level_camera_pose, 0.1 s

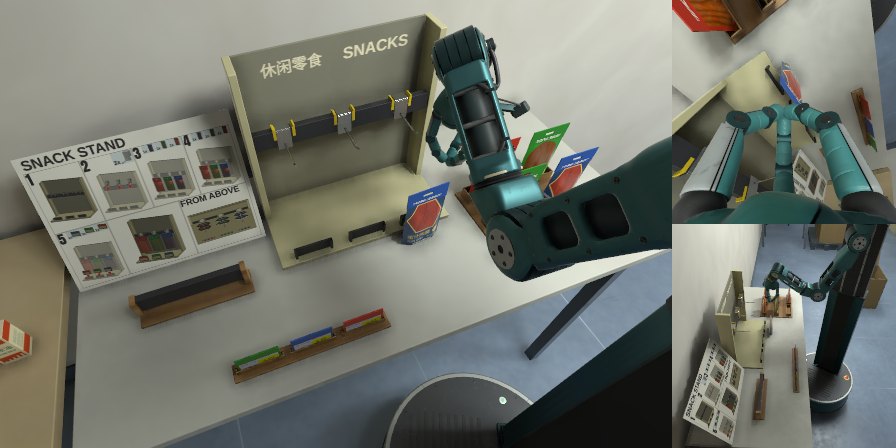R 197 531 577, -4 100 1, -65 -2 -76, 1, tips 0 -9 153, 7 4 152, -7 4 153. Base. Camera 765, -3 79 62, 100 3 0
R549633394496600501435498424001t500500500i500500500m500500500 B500500500

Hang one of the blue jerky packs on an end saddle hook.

R549633394496600501435498424000t500509496i491495494m510494494
